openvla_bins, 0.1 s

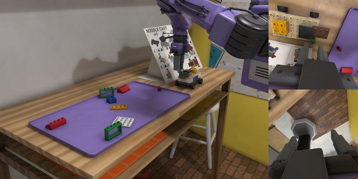R 573 -304 1224, -1 94 33, 87 -16 47, 94. L 212 -107 1274, 0 94 34, -60 27 -76, 26. Camera 424, 0 -94 -34

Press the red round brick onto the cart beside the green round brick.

128 128 128 128 128 128 255 112 135 115 128 130 129 71
